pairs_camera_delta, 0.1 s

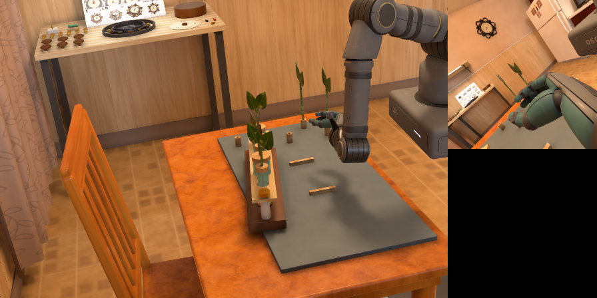R 245 -81 1687, -70 -15 70, 69 -39 61, 18, tips 12 24 104, 18 55 106, 4 55 105. Base. Camera 845, -11 -89 -43

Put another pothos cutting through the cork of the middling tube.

position x=+15 y=-10 z=+25 rotation rx=+1.8 ry=+8.8 rz=+5.3 grip=+1 thumb thumb_x=+0 thumb_y=+0 thumb_z=+0 middle middle_x=+0 middle_y=-1 middle_z=+0 | base forward=+0 left=+0 turn_left=+0.0
